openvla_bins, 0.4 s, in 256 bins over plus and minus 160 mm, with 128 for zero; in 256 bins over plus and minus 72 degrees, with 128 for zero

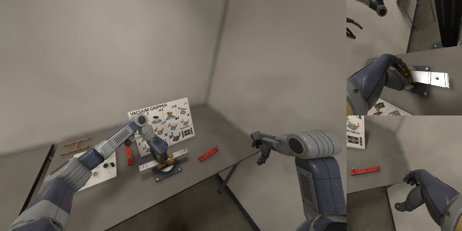R 365 165 502, 0 79 61, 33 -58 75, 72, tips 15 3 124, 21 91 125, 4 90 125, -13 91 121, -28 91 109. L -75 233 624, 1 79 62, -85 -32 42, 17, tips 25 -31 123, 25 -66 126, 4 -59 124, -10 -42 56, -22 -42 51. Base. Camera 678, 0 -79 -62

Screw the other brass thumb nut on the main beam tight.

128 128 127 128 128 128 191 128 128 128 128 128 128 128 128 128 128 128 128 128 128 128 128 128 127 128 129 128 10 129 134 131 128 124 130 128 126 129 128 127 127 128 128 128 128 128 128
